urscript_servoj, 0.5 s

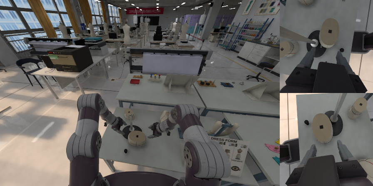R joints 0 28 49 85 -97 -33 15, 455 -72 207, 19 54 -82, 98 -10 16, 72. L joints 9 49 5 106 -123 -34 20, 470 151 227, 8 -46 -89, -98 12 -15, 72. Torso joints 777. Base. Camera 29 3 966, 79 2 -62, 3 -100 0
servoj([0.0084, 0.4946, 0.8589, 1.4876, -1.6961, -0.5720, 0.2612]) # right
rq_move(61) # right
servoj([0.1627, 0.8608, 0.0870, 1.8417, -2.1442, -0.5861, 0.3457]) # left
rq_move(61) # left
set_torso([0.777])
set_base([0.000, 0.000, 0.0000])

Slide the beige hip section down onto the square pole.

servoj([0.0099, 0.7047, 0.9426, 1.2796, -1.5557, -0.5649, 0.0966]) # right
servoj([0.1619, 1.0633, 0.1545, 1.6736, -1.9933, -0.5327, 0.1708]) # left
rq_move(34) # left
set_base([0.000, 0.000, -0.0002])
